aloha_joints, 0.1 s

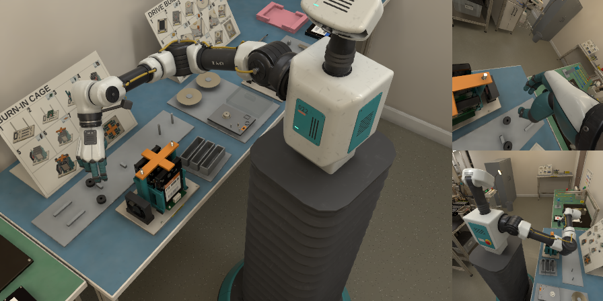R joints 8 67 103 92 -73 -38, 429 -419 1062, 0 1 -100, 65 76 0, 40, tips 15 19 124, 24 74 125, 6 74 126, -10 40 66, -22 39 59. Torso joints 454. Base. Camera 819 470 2154, -47 -48 -74, -72 70 1
[0.146, 1.171, 1.794, 1.604, -1.282, -0.663, 0.42, 0.015, 0.019, 0.124, 0.024, 0.074, 0.125, 0.006, 0.074, 0.126, -0.010, 0.040, 0.066, -0.022, 0.039, 0.059, 0.454, 0.000, 0.000, 0.000]

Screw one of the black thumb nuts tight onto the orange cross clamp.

[0.142, 1.159, 1.781, 1.593, -1.277, -0.670, 0.41, 0.015, 0.019, 0.124, 0.024, 0.074, 0.125, 0.006, 0.074, 0.125, -0.010, 0.040, 0.066, -0.021, 0.039, 0.059, 0.454, 0.000, 0.000, 0.000]
